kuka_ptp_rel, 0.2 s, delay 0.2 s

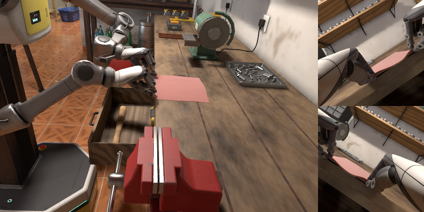R joints -4 24 -20 130 -8 -41 33, 568 -219 241, 64 18 -74, 74 10 67, 0, tips 17 43 135, 18 58 136, 7 47 69, -11 45 61. L joints 55 28 -93 114 -28 -88 105, 570 -56 239, 64 -18 -75, -74 11 -66, 0, tips 17 -44 135, 17 -58 136, 7 -47 69, -11 -45 61. Torso joints 704. Camera 555 -963 613, 5 86 -50, 100 -2 7

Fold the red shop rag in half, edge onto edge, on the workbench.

R: PTP_REL {A1 7.75, A2 3.40, A3 0.55, A4 0.68, A5 9.93, A6 -13.14, A7 2.61}
L: PTP_REL {A1 2.70, A2 1.34, A3 5.27, A4 1.82, A5 13.47, A6 1.33, A7 -2.20}
SET_torso({t1 -1.6})
